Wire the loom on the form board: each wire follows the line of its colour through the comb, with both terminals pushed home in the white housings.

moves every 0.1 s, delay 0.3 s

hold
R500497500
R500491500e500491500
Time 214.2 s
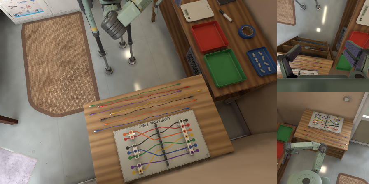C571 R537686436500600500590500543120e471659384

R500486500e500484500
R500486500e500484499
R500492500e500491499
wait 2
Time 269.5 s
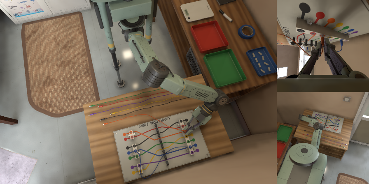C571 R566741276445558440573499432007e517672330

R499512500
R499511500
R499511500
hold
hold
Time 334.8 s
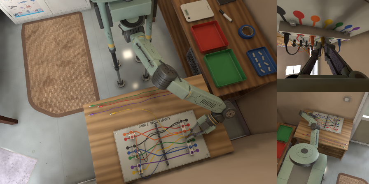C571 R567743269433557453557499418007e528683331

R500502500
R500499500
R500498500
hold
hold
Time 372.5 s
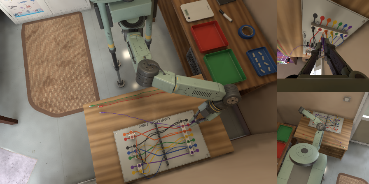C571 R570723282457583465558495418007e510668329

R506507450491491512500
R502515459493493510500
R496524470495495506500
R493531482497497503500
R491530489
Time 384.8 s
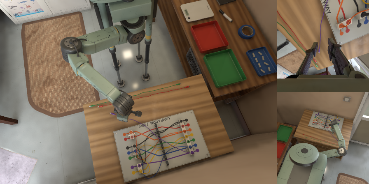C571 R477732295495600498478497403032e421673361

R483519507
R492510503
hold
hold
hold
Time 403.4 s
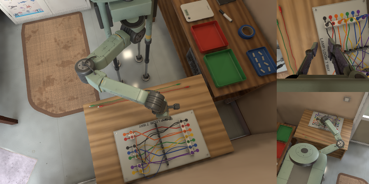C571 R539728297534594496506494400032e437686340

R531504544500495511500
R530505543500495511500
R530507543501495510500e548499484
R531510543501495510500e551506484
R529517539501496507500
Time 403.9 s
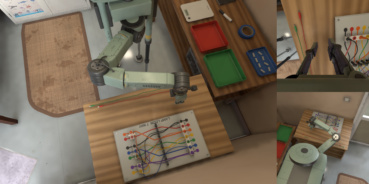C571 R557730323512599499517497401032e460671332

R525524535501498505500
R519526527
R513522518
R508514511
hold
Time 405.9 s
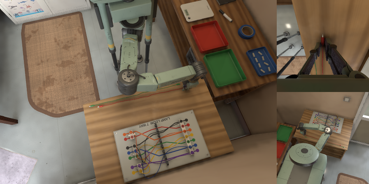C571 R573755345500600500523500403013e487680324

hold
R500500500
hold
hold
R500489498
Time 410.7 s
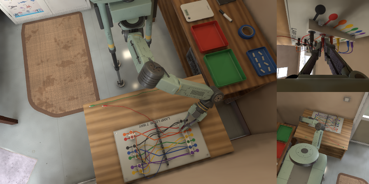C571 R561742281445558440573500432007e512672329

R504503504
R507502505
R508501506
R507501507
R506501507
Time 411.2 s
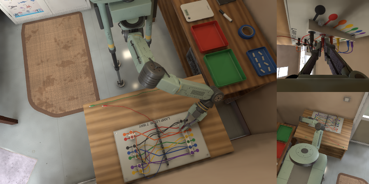C571 R561742281444557440573500432007e513672329

R505502506
R504502505
hold
R500501502
R499500500
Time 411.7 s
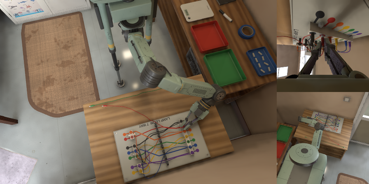C571 R563741283445558440573500432008e514672329

R499502500
R499504500
R499505500
hold
R499504500
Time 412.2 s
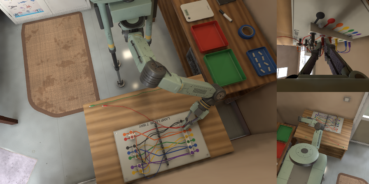C571 R564741284445558440574500432007e514672329

hold
hold
hold
R499507500
R499510500
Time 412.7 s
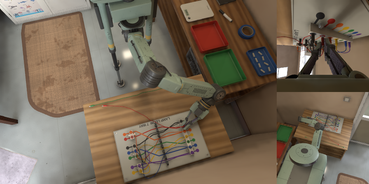C571 R564742284445558440574499432007e514672329

R499512500
R499512500
R499511500
R499513500
hold
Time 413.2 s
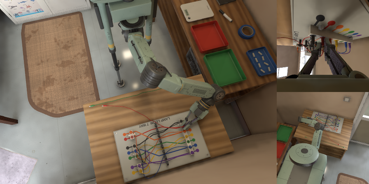C571 R564743284445558440573499432007e515673329

hold
hold
R499506500
R499502500
R500499500
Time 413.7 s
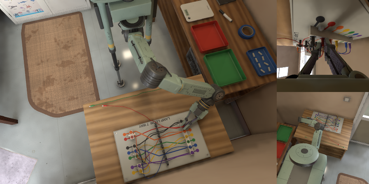C571 R563743284445557439573499432007e515673329

R500498500
hold
hold
R500498500500500500510
R500498501500500500506
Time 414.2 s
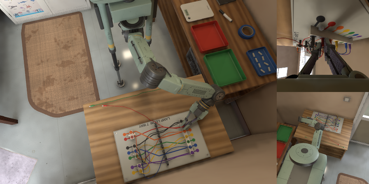C571 R563743283445559441574500432007e514672329

hold
hold
R501497501
R504491505
R507485508
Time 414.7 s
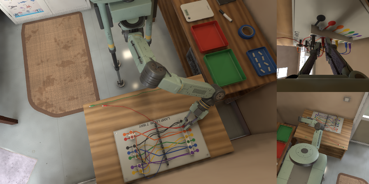C571 R563743284445559441574500432014e514672329

R509483510
R508486508
hold
hold
hold
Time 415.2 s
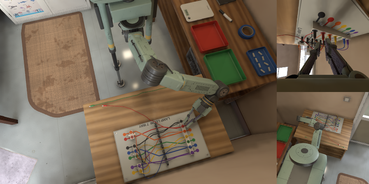C571 R567736288445559440574500432014e516669331

R500500500
R499497500500501500500
R494485502502504496500
R486472504504507492518
R473470506505509489500
R461476509506510487500
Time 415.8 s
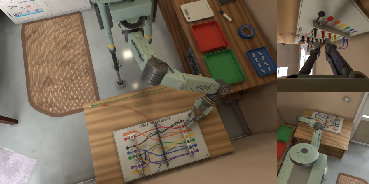C571 R567735288445559441573500432014e516668331

R452488511506511487500e440487500
R446497513506511488500e433502497
R445505513506511488500e432509499
R446507512506510488500e434506507
R446506513506510489500e436504515
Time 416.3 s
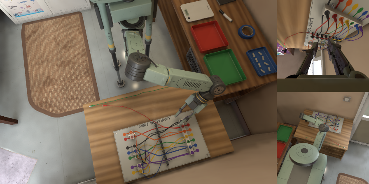C571 R551723292450574455561493421032e494658332

R445506513506510489500e436506520
R446506513506510489500
R445506513506510489500
R446506513506510489500
R446506513506510489500
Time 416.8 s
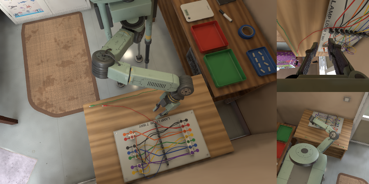C571 R521725299462588471544490411032e458662337

R446506513506510489500
R447505513506510489500
R446506513506510489500
R447506512505509489500e466516549
R447509512505508490500
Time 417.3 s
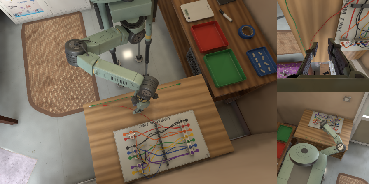C571 R492728306478597487525492403032e426669357

R450513512505507492500
R453521510504506494500
R461527509502504497500
R472525506
R482519504
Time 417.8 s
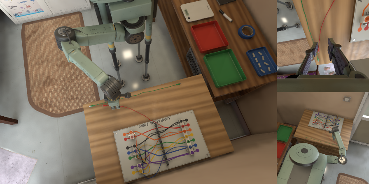C571 R461734313498600499506499400032e406683387

R491510502
R497503501500500500500
hold
hold
R501509499500500500482
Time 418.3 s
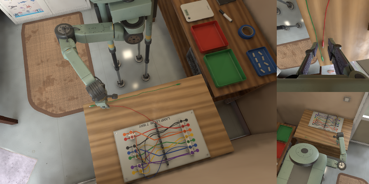C571 R449744316500600500504500400032e403688393

R501518499500501500500
R501520500
R500517500
R500515500
R500512500
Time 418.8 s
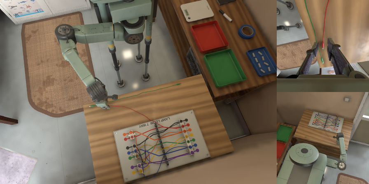C571 R450749316500600500503500400021e403691393

R500507500
hold
hold
R500500500500500500486
hold
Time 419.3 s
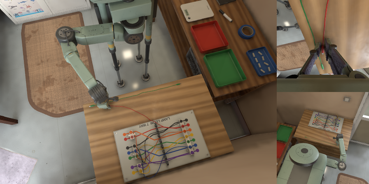C571 R450755316500600500503500400013e402694393

hold
hold
hold
hold
hold
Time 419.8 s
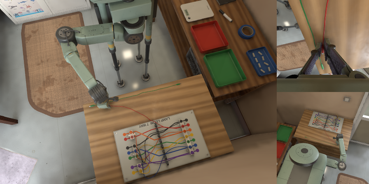C571 R450755316500600500503500400008e402694393

hold
R502490500
R504478499500501499500
R505468500500501495500
R505461502500501491500
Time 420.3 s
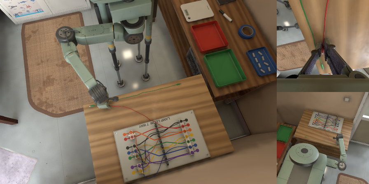C571 R450753316500600500503500400007e403693393

R505456504500502486500
R505450505500502483500
R505448505500502482500
R505447505500502481500
R505448505500502481500
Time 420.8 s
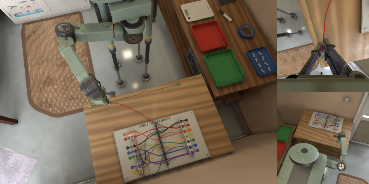C571 R453731317519598499500499400007e402689397

R505446504500502481500
R505447505500502481500
R506446505500502481500
R505447505500502481500e500498501
R505447503500502481500e501496498
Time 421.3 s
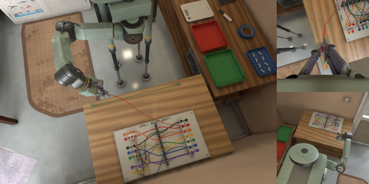C571 R455705319548588497496499400007e402689400

R502449494499502482500e502496490
R499456483500502484500e504495481
R494472467500501489500e507493470
R491490454500500495500e511493461
R492500447500500498500e515492455
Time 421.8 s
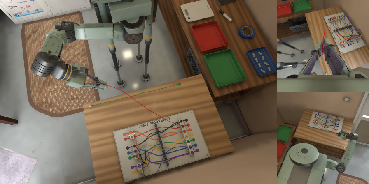C571 R457675318575565494492500400007e403687396

R496504445e518492456
R501506450e519492459
R506507458e517494469
R512510472e511500479
R518514484
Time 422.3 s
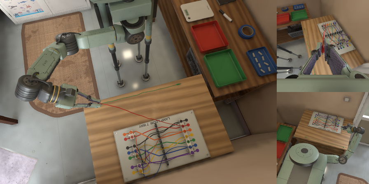C571 R454673295579561495493501400007e409683377

R520515493
R518511498
R510507500
R503503500
hold
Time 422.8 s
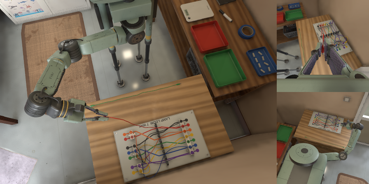C571 R463679284578562494492500400007e414685367

hold
R504504506
R509508511
R513515508
R516520501
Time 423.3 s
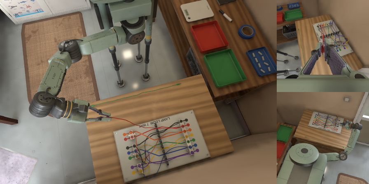C571 R464680285578562494492500400007e413686368

R519523494
R520520490
R519517485
R517515482
R515514482
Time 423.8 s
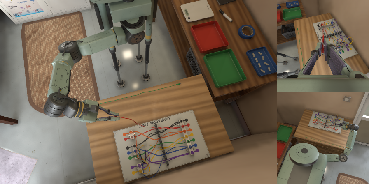C571 R472689285579562494492500400007e411691370

R512510487e505500492
R506505493
hold
hold
hold
